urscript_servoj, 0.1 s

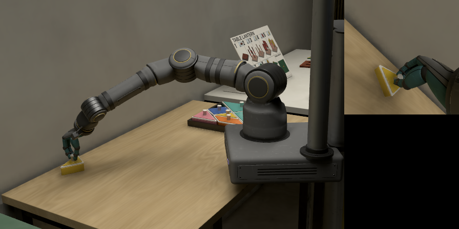R joints -149 -78 -123 64 -108 55 83, 675 -82 849, 3 -7 -100, 80 -59 7, 7, tips 13 29 104, 17 50 105, 3 48 105. Torso joints 578. Base. Camera 258 1471 1497, 5 -95 -31, -100 -4 -4
servoj([-2.6089, -1.3581, -2.1550, 1.1146, -1.8765, 0.9670, 1.4404])
rq_move(232)
set_thumb([0.013, 0.029, 0.104])
set_index([0.017, 0.050, 0.105])
set_middle([0.003, 0.048, 0.105])
set_torso([0.578])
set_base([0.000, 0.000, 0.0000])

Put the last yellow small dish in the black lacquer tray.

rq_move(255)
set_thumb([0.013, 0.037, 0.102])
set_index([0.018, 0.044, 0.103])
set_middle([0.004, 0.045, 0.104])
set_base([0.000, 0.000, 0.0002])
